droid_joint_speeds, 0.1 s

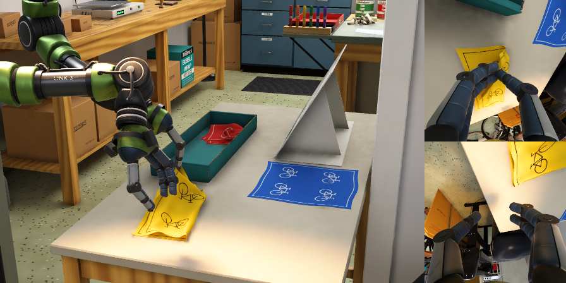R joints -19 5 87 -42 -92 -57, 546 -159 130, 37 0 -93, 13 99 5, 49, tips 0 -34 145, 12 33 147, -12 33 147. L joints -28 -17 95 -62 -32 -107, 466 107 86, 42 2 -91, 90 5 42, 0, tips 0 7 146, 12 -3 148, -12 -4 148. Torso joints 795. Base. Camera 1006 -1127 621, -32 89 -34, 94 33 -1

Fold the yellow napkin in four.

[0.02, -0.15, 0.18, -0.12, 0.39, -0.54, 0.61, 0.000, 0.000, 0.000, 0.000, 0.000, 0.000, 0.000, 0.000, 0.000, 0.13, 0.07, 0.16, 0.75, -0.07, -0.75, 1.00, 0.000, 0.000, 0.000, 0.000, 0.000, 0.000, 0.000, 0.000, 0.000, 0.000, 0.000, 0.000, 0.00]
